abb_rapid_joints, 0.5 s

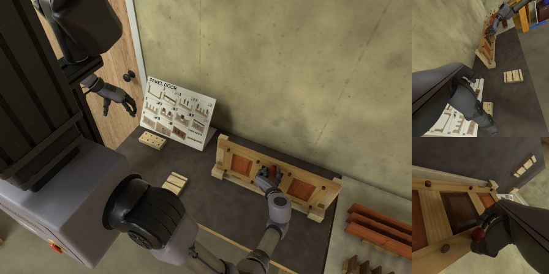R joints -2 36 76 -71 38 -26, 563 -399 231, 100 -1 0, 1 79 -61, 39, tips 15 20 124, 23 74 125, 5 74 126, -11 40 66, -27 38 59. L joints 22 41 107 -107 96 143, 440 260 373, 0 1 -100, -50 87 1, 96, tips 15 12 123, 26 -105 124, 5 -106 125, -16 -106 122, -40 -102 103. Torso joints 730. Base. Camera -133 -411 1141, 60 28 -74, 45 -89 2
T_ROB_R: MoveAbsJ [-1.7,35.9,75.7,-71.0,37.7,-25.5], vmax, fine, tool0;
T_ROB_R: g_MoveTo 38.9;
T_ROB_R: Set_thumb [15.0,19.9,124.1];
T_ROB_R: Set_index [22.9,73.8,125.3];
T_ROB_R: Set_middle [5.0,73.7,125.8];
T_ROB_R: Set_ring [-11.3,39.9,65.6];
T_ROB_R: Set_little [-27.0,37.6,59.3];
T_ROB_L: MoveAbsJ [21.5,41.0,107.1,-106.9,96.2,142.6], vmax, fine, tool0;
T_ROB_L: g_MoveTo 96.0;
T_ROB_L: Set_thumb [15.0,12.0,123.1];
T_ROB_L: Set_index [25.9,-105.4,124.4];
T_ROB_L: Set_middle [5.0,-106.2,125.3];
T_ROB_L: Set_ring [-16.1,-106.3,121.7];
T_ROB_L: Set_little [-39.7,-102.0,103.2];
Set_torso [730.0];
Set_base [0.0,0.0,0.0];

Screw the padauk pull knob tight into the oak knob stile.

T_ROB_R: MoveAbsJ [-2.1,40.6,92.1,-134.5,36.5,2.5], vmax, fine, tool0;
T_ROB_R: g_MoveTo 37.3;
T_ROB_R: Set_thumb [15.0,21.4,124.1];
T_ROB_R: Set_index [22.9,71.8,125.3];
T_ROB_R: Set_middle [5.0,70.7,124.8];
T_ROB_R: Set_ring [-11.4,39.9,65.7];
T_ROB_R: Set_little [-27.1,37.5,59.4];
T_ROB_L: MoveAbsJ [21.5,41.0,107.1,-107.0,96.2,142.7], vmax, fine, tool0;
